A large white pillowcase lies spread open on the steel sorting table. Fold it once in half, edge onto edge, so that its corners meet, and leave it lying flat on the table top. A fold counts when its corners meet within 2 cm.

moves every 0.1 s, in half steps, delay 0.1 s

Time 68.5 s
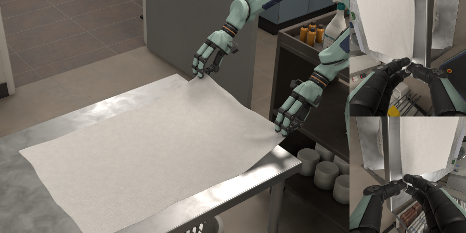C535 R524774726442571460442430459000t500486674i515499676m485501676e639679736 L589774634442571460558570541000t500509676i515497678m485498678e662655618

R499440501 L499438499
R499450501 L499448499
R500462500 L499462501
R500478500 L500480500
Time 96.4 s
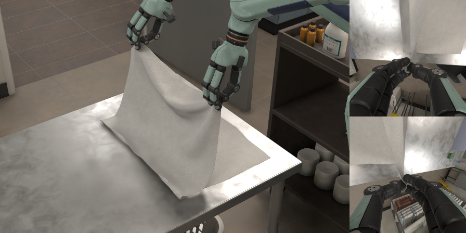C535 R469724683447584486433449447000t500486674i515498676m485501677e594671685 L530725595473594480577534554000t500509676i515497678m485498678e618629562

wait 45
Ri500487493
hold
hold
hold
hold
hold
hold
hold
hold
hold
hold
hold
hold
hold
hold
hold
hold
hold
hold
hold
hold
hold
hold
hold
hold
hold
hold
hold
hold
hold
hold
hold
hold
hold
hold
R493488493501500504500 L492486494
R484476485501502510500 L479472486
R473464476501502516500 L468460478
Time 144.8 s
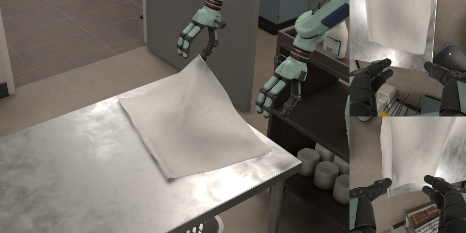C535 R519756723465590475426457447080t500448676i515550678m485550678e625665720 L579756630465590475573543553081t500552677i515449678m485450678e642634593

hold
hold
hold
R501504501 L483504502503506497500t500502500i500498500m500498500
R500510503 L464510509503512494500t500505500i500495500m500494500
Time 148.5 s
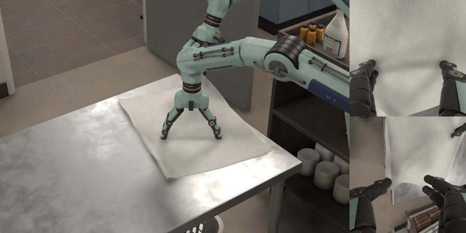C535 R519774727466590475426457447080t500448676i515550678m485550678e622675724 L514792648500600500600500492153t500593676i515409678m485409678e576690593

R492500491 L493500490t500499500
R488500487 L488500487
R485498484 L482500484
R484498482 L481502482
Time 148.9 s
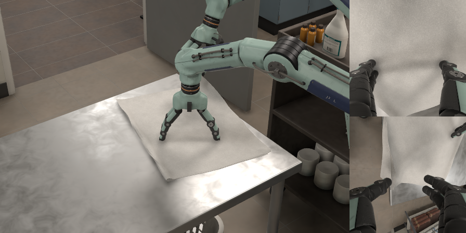C535 R517774725466590475426457447080t500448676i515550678m485550678e620676723 L512792646500600500600500492153t500592676i515409678m485409678e575690591

R485500484 L484500482
R485500487 L486500485
R488500490 L489500488
hold
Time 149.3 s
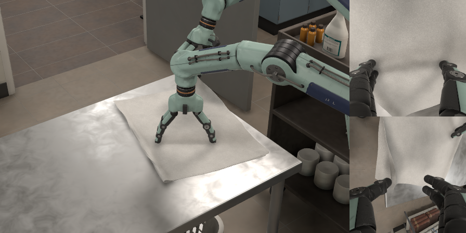C535 R514774722466590475426457447080t500448676i515550678m485550678e617676722 L509792643500600500600500492153t500592676i515409678m485409678e573691590

hold
R500498500 L500500500
hold
hold
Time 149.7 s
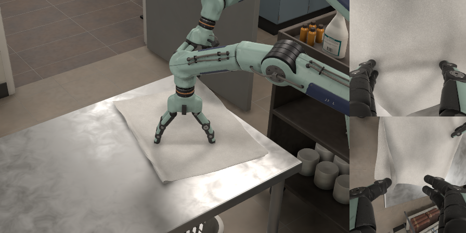C535 R513774722466590475426457447080t500448676i515550678m485550678e617676721 L508792642500600500600500492153t500592676i515409678m485409678e573691590

L501502499
hold
L500502500
hold
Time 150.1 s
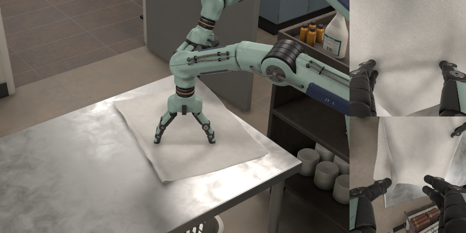C535 R513774722466590475426457447080t500448676i515550678m485550678e617676721 L508792642500600500600500492153t500592676i515409678m485409678e573691590

R497500497 L496504496
R493500493 L490504490t500500501
R486500488 L484502482i500501500
R482500484 L480502478m500501500
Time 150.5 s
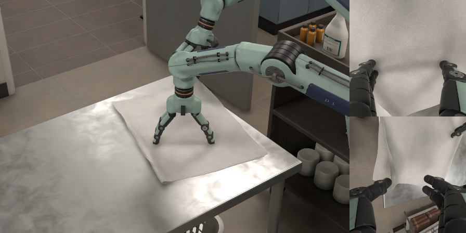C535 R512774720466590475426457448080t500448676i515550678m485550678e616677721 L507792641500600500600500492153t500593676i515409678m485409678e572692589

R479500484 L478504477
R478500482 L477504475
R480500481 L475504476
R481498482 L477502478t500498500
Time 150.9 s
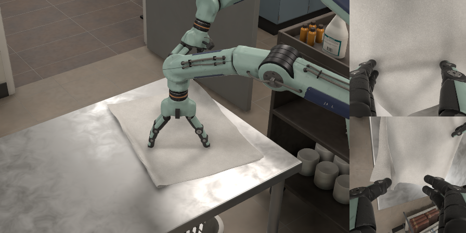C535 R508774716466590475426457447080t500448676i515550678m485550678e612678718 L502792636500600500600500492153t500593676i515410678m485410678e570695587

R485496487 L482502481
R489498488 L486500485t500497500
R493500493 L492500491t500498501
Li500499501m500500501
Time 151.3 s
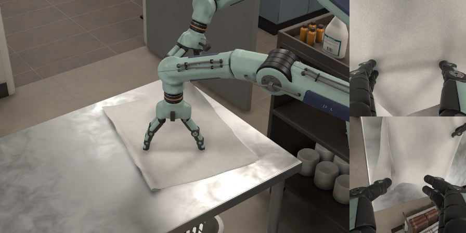C535 R505774714466590475426457447080t500448676i515550678m485550678e610679717 L499792633500600500600500492153t500591676i515410678m485410678e569696585

Li500499500
hold
hold
R504504502 Lt500501500
R508512506 L500502500m500500499
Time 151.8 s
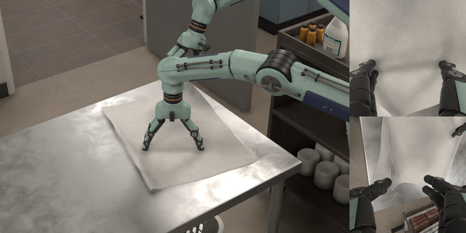C535 R505774714466590475426457447080t500448676i515550678m485550678e611679717 L499792633500600500600500492153t500591677i515409678m485409679e569696585

R512516508 L500504500
R514520509
R514520509 L501506499
R514520509 Lt500499500i500501500
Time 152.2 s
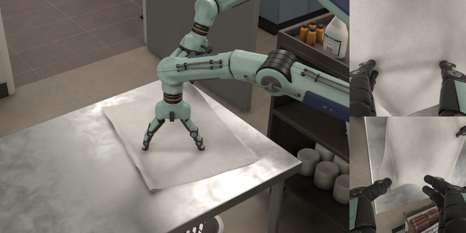C535 R508778716465590475426457447080t500448676i515550678m485550678e612680719 L499792633500600500600500492153t500593677i515409678m485409678e569696585

R514518506 L500506500
R513518505 Lm500501501
R510516505
R510516505
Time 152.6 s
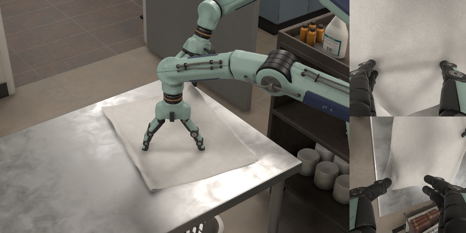C535 R511782717465590475426457447080t500448676i515550678m485550678e613680721 L499792633500600500600500492153t500593676i515409678m485409678e569696585

R508512506 Li500501501
R508510506 Lt500498501
R507506507 Lt500497501
R505502509
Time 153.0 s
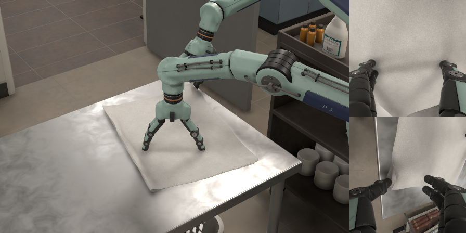C535 R512784718465590475426457447080t500448676i515550678m485550678e614681722 L499792633500600500600500492153t500593676i515409678m485409678e569696585

R505500509
R507500510
R507500510 Li500502501
R504500510 Li500502500
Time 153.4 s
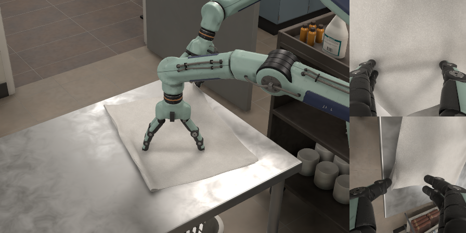C535 R514784721465590475426457447080t500448676i515550678m485550678e616681723 L499792633500600500600500492153t500592676i515409678m485409678e569696585

R503500509 Lm500502500
R503500509
hold
Rt500499501 Lm500501501
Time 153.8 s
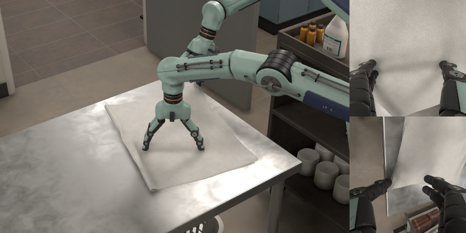C535 R515784722465590475426457447079t500448676i515550678m485550678e616681723 L499792633500600500600500492153t500592676i515410678m485410678e569696585

hold
Li500500501
Rt500499500
L499504499
R499502499 L499496499t500498501
R496502496 L501486499
